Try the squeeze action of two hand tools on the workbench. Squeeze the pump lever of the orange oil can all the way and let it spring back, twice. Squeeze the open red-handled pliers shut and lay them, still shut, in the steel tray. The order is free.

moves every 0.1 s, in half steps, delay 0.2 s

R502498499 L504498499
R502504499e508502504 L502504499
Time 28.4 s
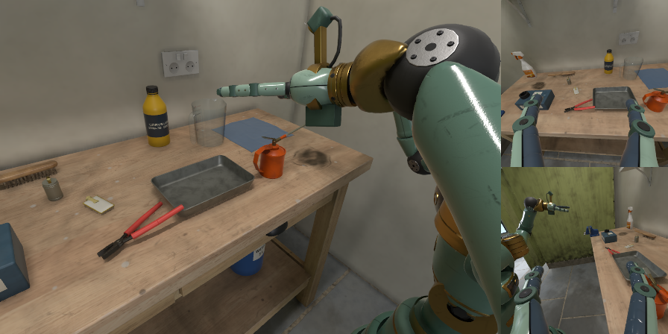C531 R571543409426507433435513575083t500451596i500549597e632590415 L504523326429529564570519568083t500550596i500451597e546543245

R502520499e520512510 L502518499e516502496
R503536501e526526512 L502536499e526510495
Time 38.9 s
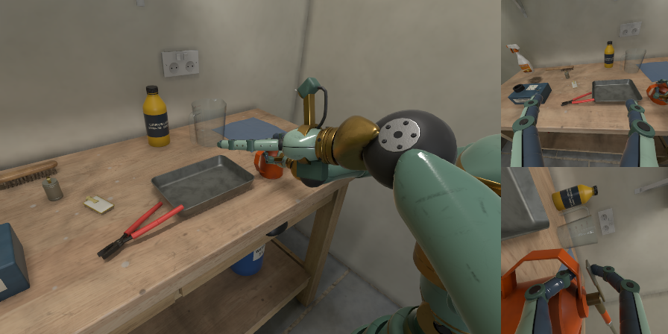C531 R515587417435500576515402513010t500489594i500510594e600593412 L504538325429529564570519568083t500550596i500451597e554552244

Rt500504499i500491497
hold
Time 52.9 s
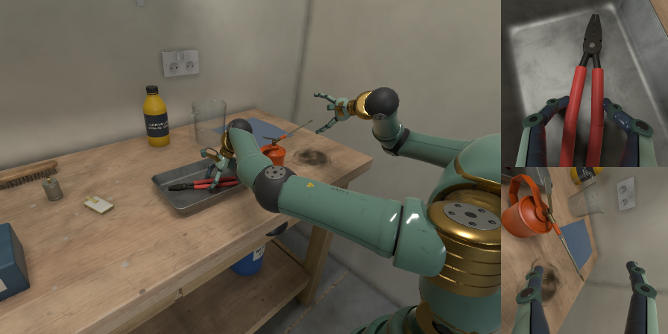C531 R550562422440542568488411544083t500450597i500549597e614581425 L477609401452586484469500595030t500522595i500481596e518573347

Lt500503500i500497500
Lt500504500i500495500
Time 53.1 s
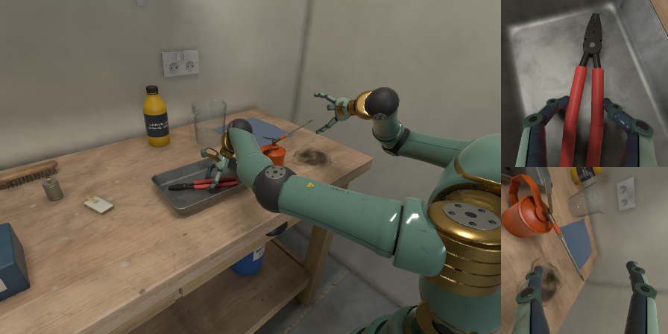C531 R550562422440542568488411544083t500450597i500549597e614581425 L477609401452586484469500595031t500523596i500481596e518573347

hold
Li500497500
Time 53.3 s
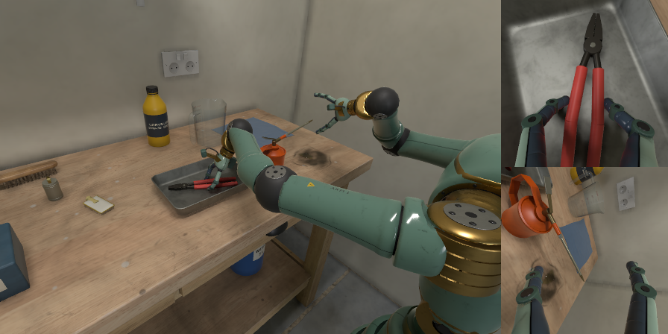C531 R550562422440542568488411544083t500450597i500549597e614581425 L477609401452586484469500595034t500525596i500480596e518573347

Lt500499500i500496500
Lt500499500
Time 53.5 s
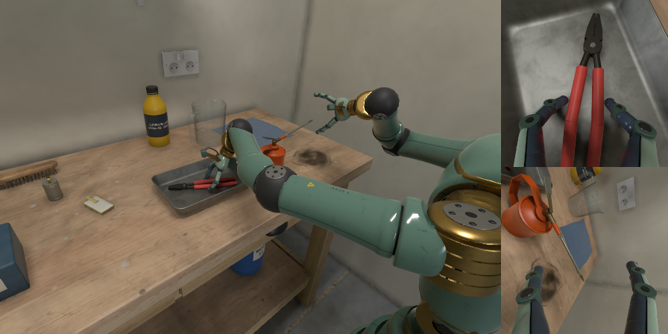C531 R550562422440542568488411544083t500450597i500549597e614581425 L477609401452586484469500595039t500527596i500477596e518573347

hold
Lt500501500
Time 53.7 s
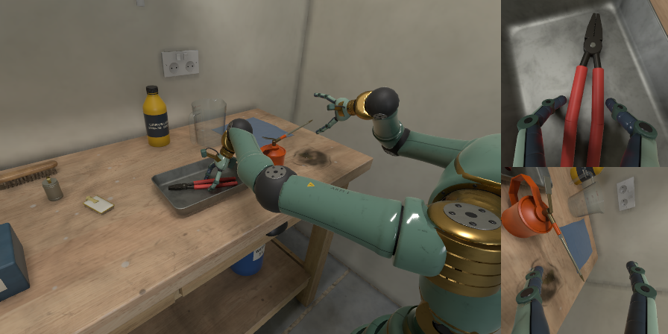C531 R550562422440542568488411544083t500450597i500549597e614581425 L477609401452586484469500595041t500528596i500476596e518573347

hold
hold
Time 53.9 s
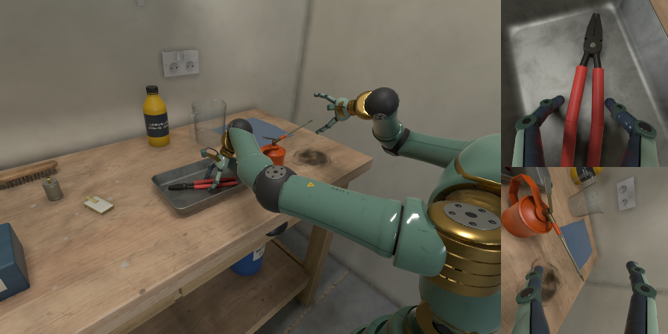C531 R550562422440542568488411544083t500450597i500549597e614581425 L477609401452586484469500595042t500527596i500474596e518573347

L502480495t500502500i500498500
L502462495502498499500t500504500i500495500
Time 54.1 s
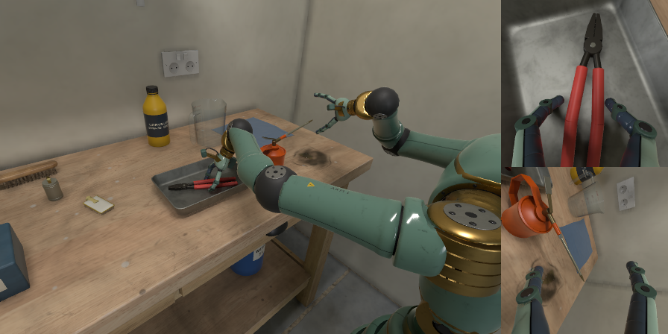C531 R550562422440542568488411544083t500450597i500549597e614581425 L477609401452586484469500595043t500527596i500474596e518573347

L502450495
L506444494500502500500t500505500i500494500
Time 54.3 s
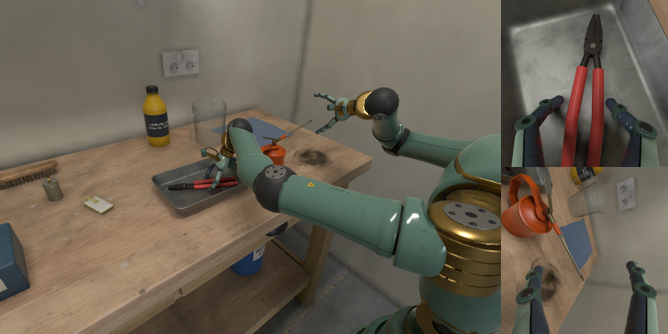C531 R550562422440542568488411544083t500450597i500549597e614581425 L477608401452586484469500595044t500528596i500473596e518572347

L511440490500510500500
L515438482501520502500t500505500i500495500
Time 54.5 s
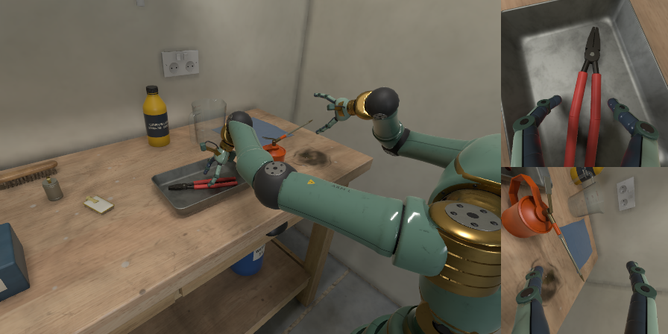C531 R550562422440542568488411544083t500450597i500549597e614581425 L477603400453587484468500595049t500531596i500470596e517570347

L521434475501530504500
L527432469502536506500t500504500i500496500
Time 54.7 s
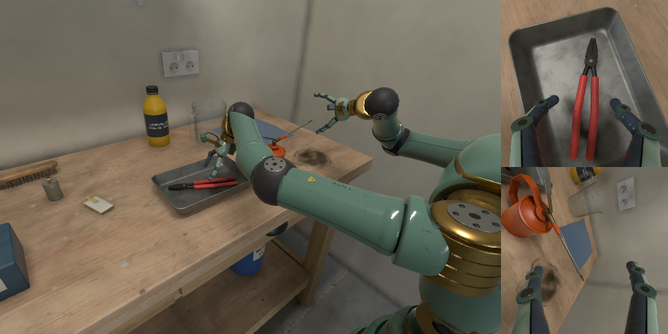C531 R550562422440542568488411544083t500450597i500549597e614581425 L478596400452587486471500596055t500533596i500467596e516567345

L529434468501536504500
L526438472499532504500t500503500i500497500
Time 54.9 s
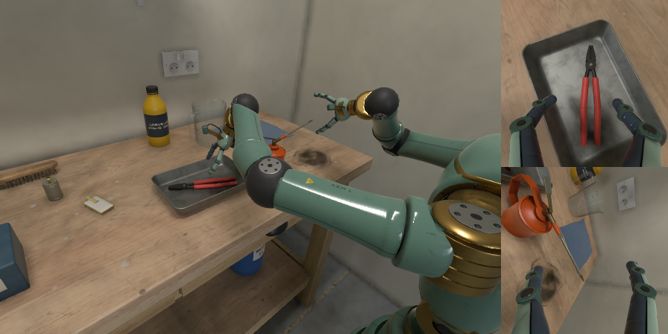C531 R550562422440542568488411544083t500450597i500549597e614581425 L480589397450586492482499598059t500536596i500465596e513565340

L520454480499526504500
L516468486501518502500
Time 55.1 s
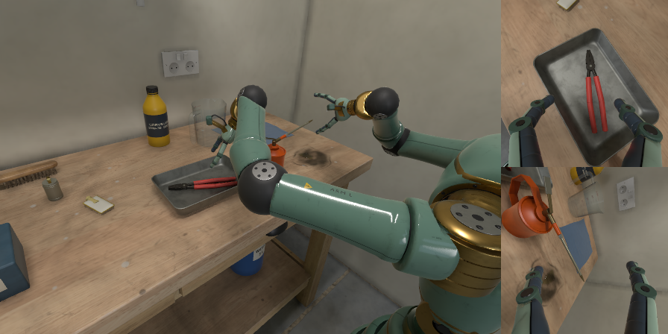C531 R550562422440542568488411544083t500450597i500549597e614581425 L482582394448585499495498600063t500538596i500463596e510563334

L510484492
L503494497500502500500
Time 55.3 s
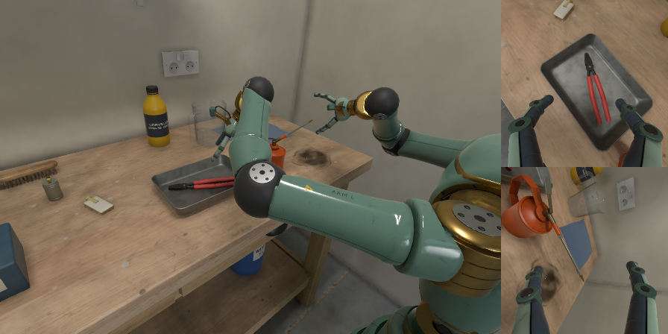C531 R550562422440542568488411544083t500450597i500549597e614581425 L484577392446584504505498600066t500539596i500462596e509561330

hold
hold
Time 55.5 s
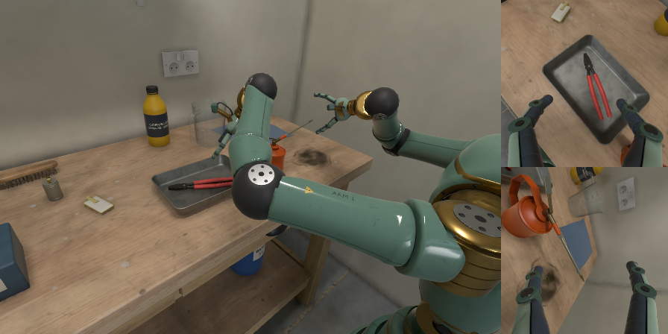C531 R550562422440542568488411544083t500450597i500549597e614581425 L485575391447584507509498600067t500539596i500462596e508560329

hold
hold
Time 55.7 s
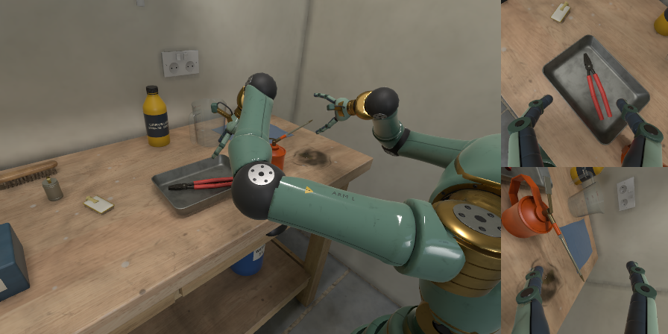C531 R550562422440542568488411544083t500450597i500549597e614581425 L485575391447584507509498600067t500539596i500462596e508560329

hold
L503498501
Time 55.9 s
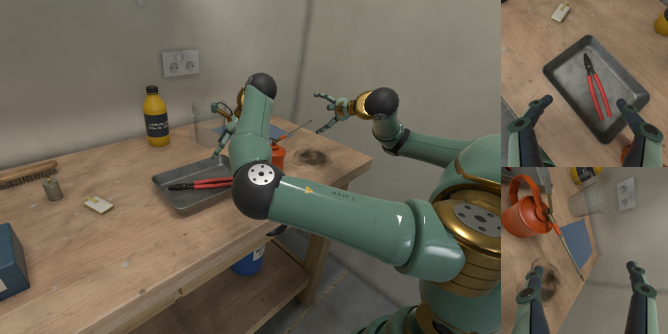C531 R550562422440542568488411544083t500450597i500549597e614581425 L485575391447584507509498600067t500539596i500462596e508560329

hold
hold
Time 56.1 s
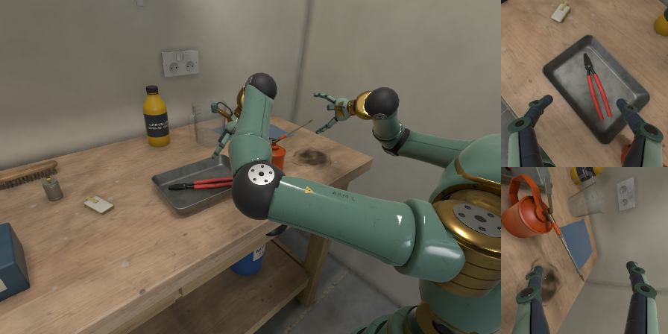C531 R550562422440542568488411544083t500450597i500549597e614581425 L485575391447584507509498600067t500539596i500462596e508560329

hold
hold
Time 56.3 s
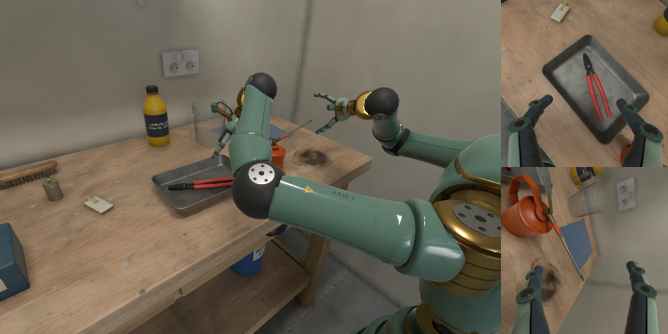C531 R550562422440542568488411544083t500450597i500549597e614581425 L485575392447584507509498600067t500539596i500462596e509560329

hold
hold
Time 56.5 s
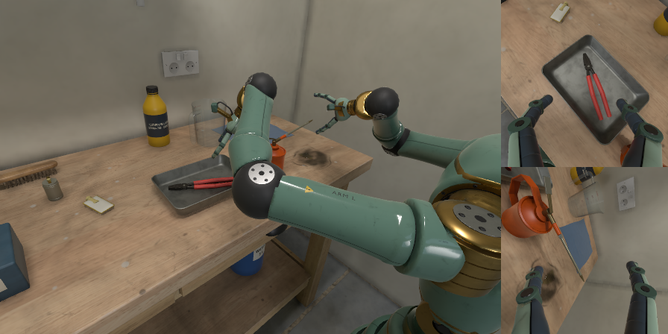C531 R550562422440542568488411544083t500450597i500549597e614581425 L485575392447584507509498600067t500539596i500462596e509560329

hold
hold
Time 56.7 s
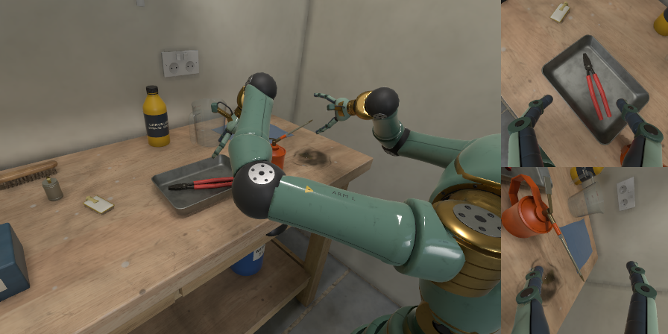C531 R550562422440542568488411544083t500450597i500549597e614581425 L485575392447584507509498600067t500539596i500462596e509560329

hold
hold
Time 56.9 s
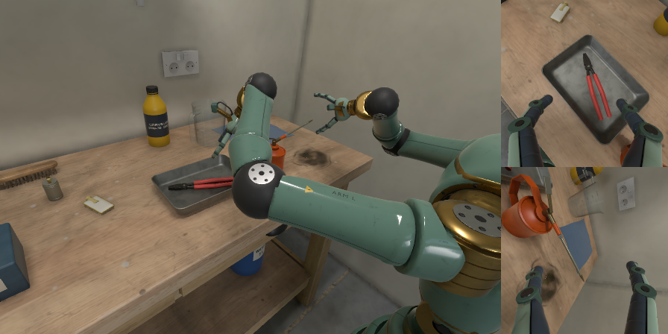C531 R550562422440542568488411544083t500450597i500549597e614581425 L485575391447584507509498600067t500539596i500462596e509560329

hold
hold
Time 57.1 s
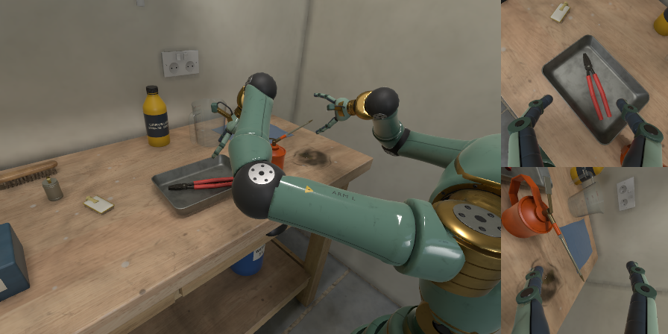C531 R550562422440542568488411544083t500450597i500549597e614581425 L485575391447584507509498600067t500539596i500462596e509560329

hold
hold
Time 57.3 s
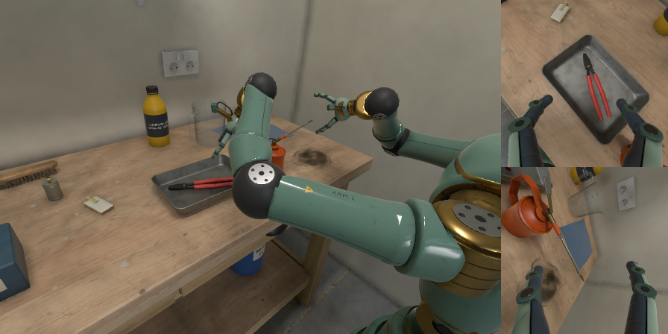C531 R550562422440542568488411544083t500450597i500549597e614581425 L485575391447584507509498600067t500539596i500462596e509560329

hold
hold
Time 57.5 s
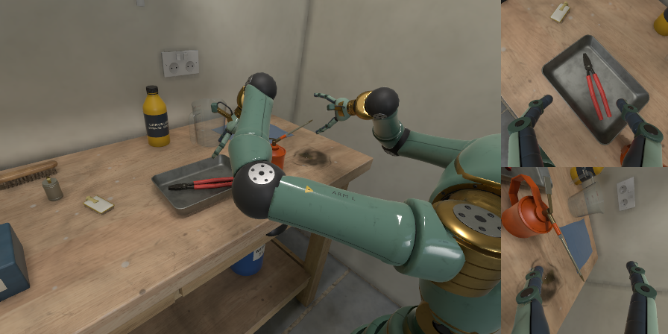C531 R550562422440542568488411544083t500450597i500549597e614581425 L485575391447584507509498600067t500539596i500462596e509560329

done
